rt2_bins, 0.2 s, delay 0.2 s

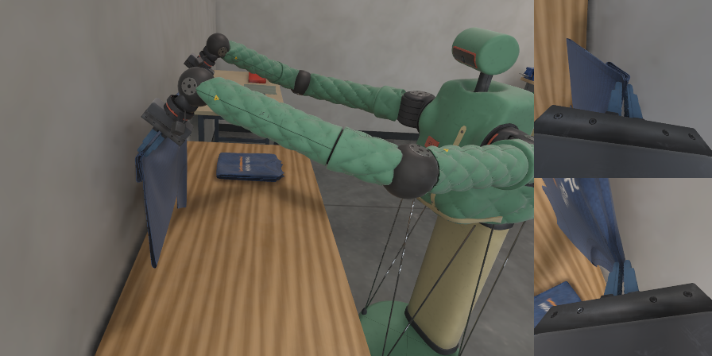R 954 -577 527, 61 -19 -77, 74 -22 64, 5. L 1133 12 528, 61 -19 -77, 74 -22 64, 6. Base. Camera 1146 881 910, -32 -82 -47, -94 33 6

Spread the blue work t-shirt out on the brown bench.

0 129 128 128 128 128 128 255 128 128 128 128 128 128 241 128 128 128
